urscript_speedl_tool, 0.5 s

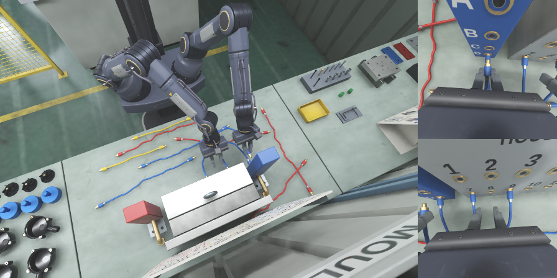R 48 912 265, 20 87 -46, -92 0 -39, 26. L 188 913 323, 20 87 -46, -92 0 -39, 15. Base. Camera 1019, 1 92 38, 100 -1 0

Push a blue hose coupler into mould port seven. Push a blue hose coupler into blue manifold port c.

speedl(in_tool([0.000, 0.000, 0.000, 0.00, 0.00, 0.00]), a=5) # right
rq_move(194) # right
speedl(in_tool([0.054, 0.001, 0.031, 0.00, 0.00, 0.00]), a=5) # left
rq_move(254) # left
set_base([0.000, 0.000, 0.000])
